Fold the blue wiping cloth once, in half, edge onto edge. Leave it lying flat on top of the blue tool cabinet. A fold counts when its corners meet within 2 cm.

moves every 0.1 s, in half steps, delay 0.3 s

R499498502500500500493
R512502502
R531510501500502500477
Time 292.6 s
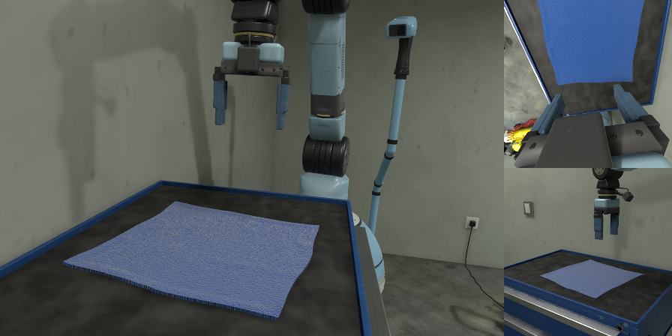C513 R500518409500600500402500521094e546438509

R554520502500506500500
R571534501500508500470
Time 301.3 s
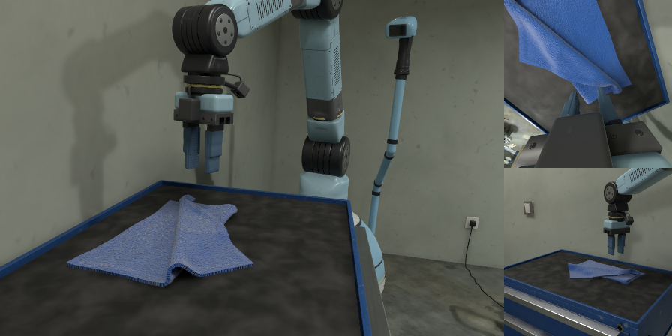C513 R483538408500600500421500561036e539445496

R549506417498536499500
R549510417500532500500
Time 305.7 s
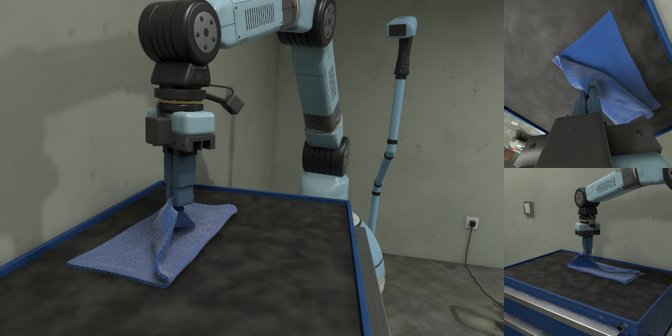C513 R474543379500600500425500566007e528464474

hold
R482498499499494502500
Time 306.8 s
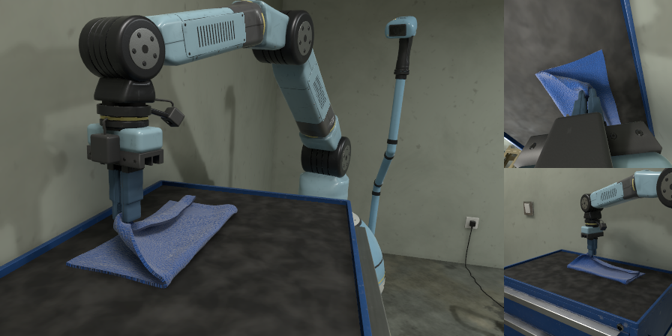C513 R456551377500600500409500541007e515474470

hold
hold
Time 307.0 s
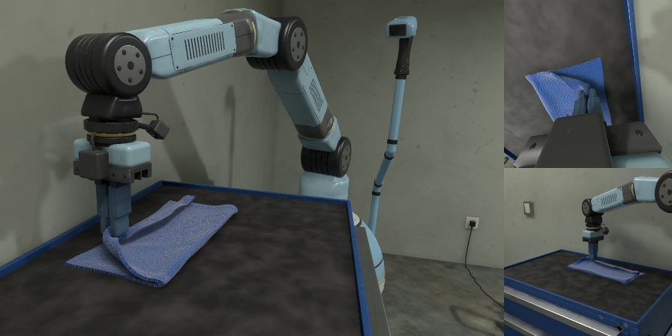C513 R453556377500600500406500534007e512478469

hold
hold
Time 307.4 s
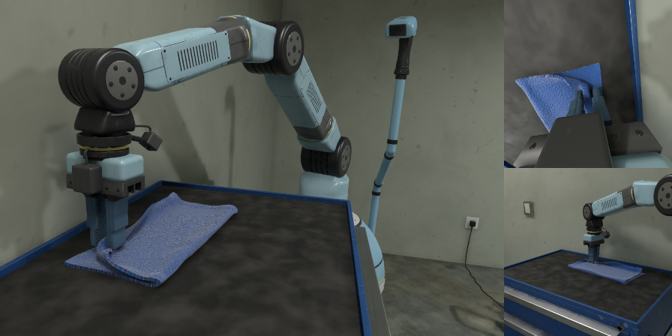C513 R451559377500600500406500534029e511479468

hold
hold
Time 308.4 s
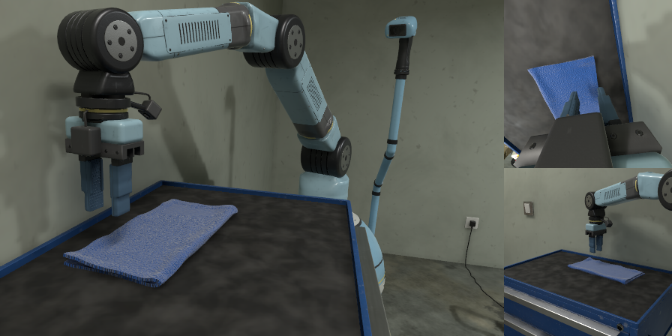C513 R451543381500600500406500533040e513473473

R524436587
R524442591500500500511
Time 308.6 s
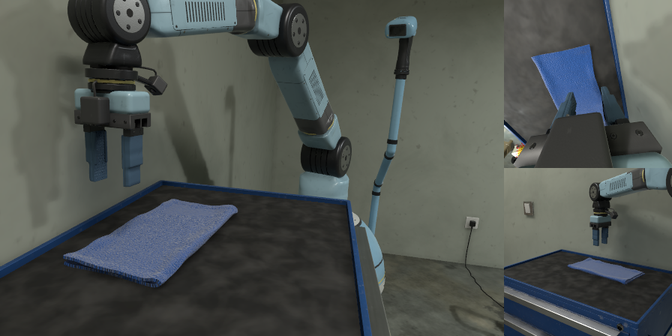C513 R452536387500600500406500534053e514469476

R523450595
R521456594502500501503
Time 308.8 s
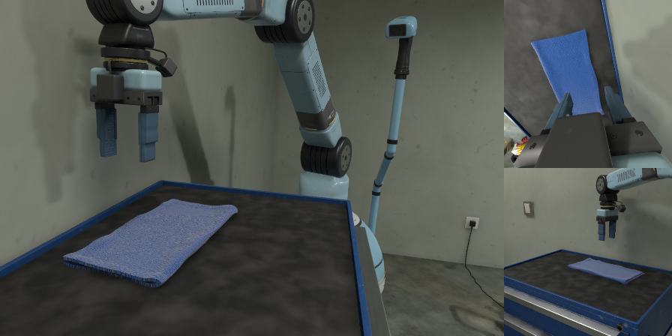C513 R455527398500600499406500533064e520457488

R518466577
R515476555
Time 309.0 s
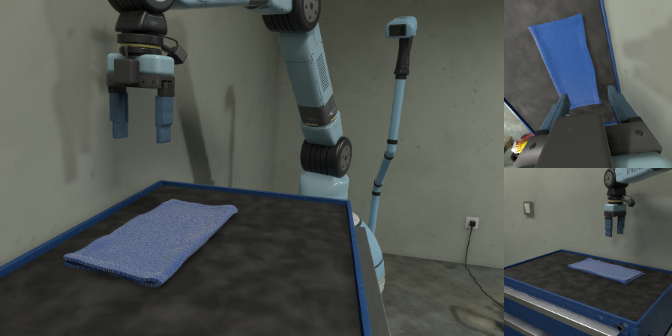C513 R457522408500600499406500534073e524449496

R506488529501500498500
hold
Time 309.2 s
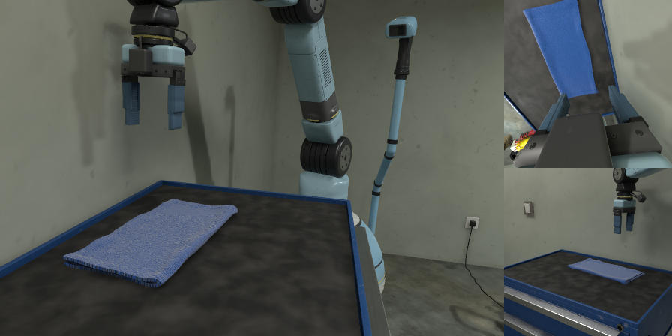C513 R459519415499600500406500533076e527447500

R500496500
hold
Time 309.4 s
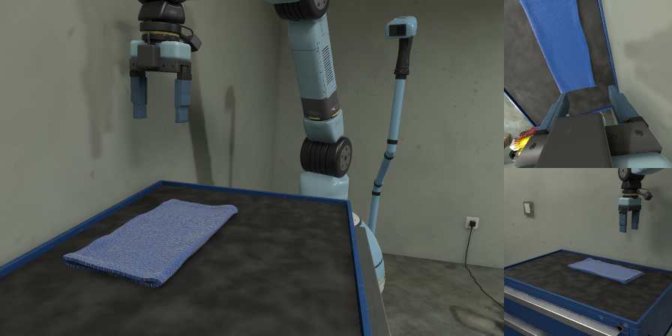C513 R460518420500600500406500534076e529443505

hold
hold
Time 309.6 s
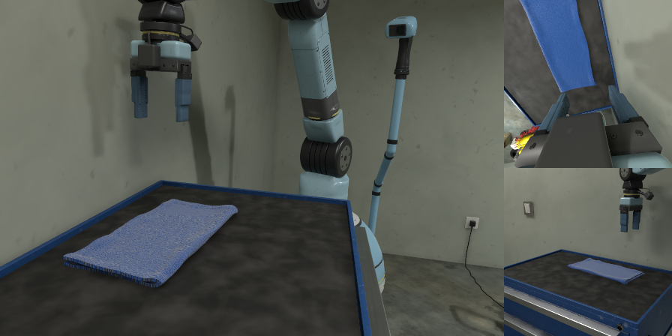C513 R460518421500600500406500533076e530443506

hold
hold
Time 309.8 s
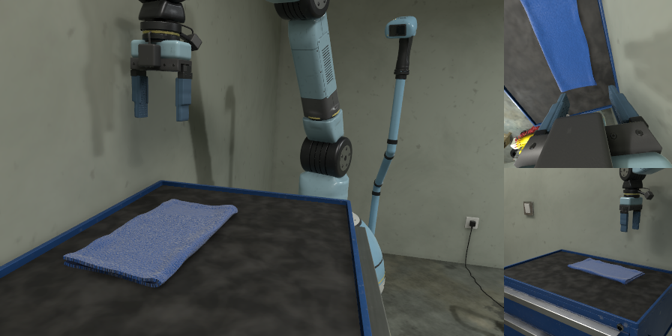C513 R460517421500600500406500533076e530443506

hold
hold
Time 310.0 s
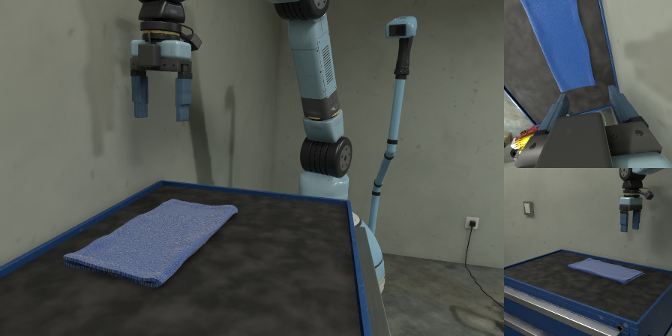C513 R460517421500600500406500533076e530443506

hold
hold
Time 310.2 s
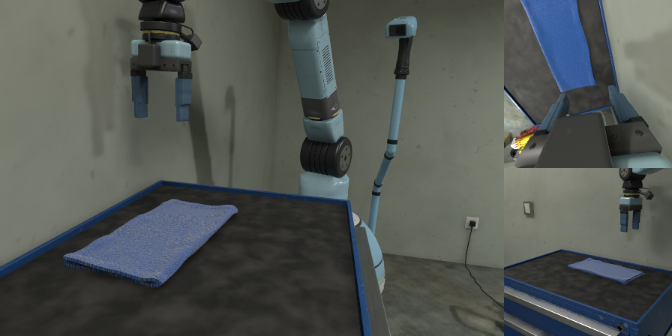C513 R460517421500600500406500533076e530443506

hold
hold
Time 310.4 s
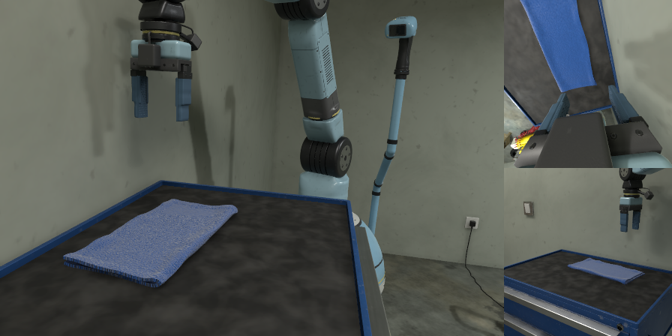C513 R460517421500600500406500533076e529443506

done
